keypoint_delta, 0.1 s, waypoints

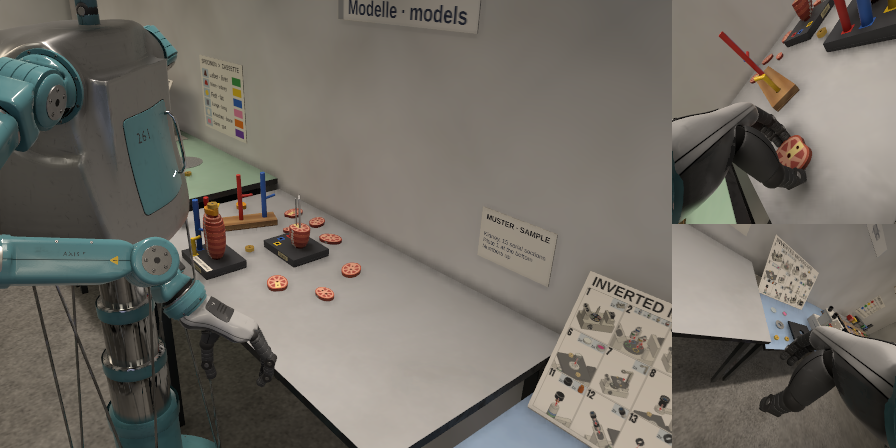R -151 571 713, 1 100 0, 99 -1 -10, 65, tips 15 7 125, 21 87 126, 4 87 125. L -519 736 1650, 1 100 0, -97 1 -24, 48, tips 15 -12 124, 21 -75 125, 4 -74 125. Base. Camera 750, 0 41 91, 100 0 0

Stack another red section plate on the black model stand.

R499500501503501500502499500t500501500i500499500m500500500 L501501500515500503486500497t501486499i500509499m500504499 B500500500
